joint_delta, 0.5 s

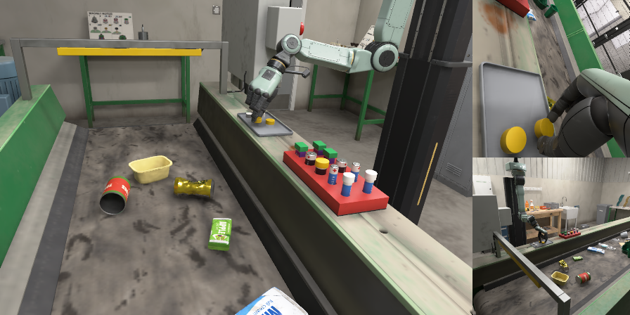R joints 10 0 101 26 -67 -64, 572 -4 235, 21 -16 -96, 70 71 3, 13, tips 19 35 148, 20 79 150, 8 53 77, -14 51 68. Torso joints 827. Base. Camera 997 1055 590, -29 -86 -41, -95 30 5

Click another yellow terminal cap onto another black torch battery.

R436508555462456591487t502515496i502486496m500500500r500500500 B500500500
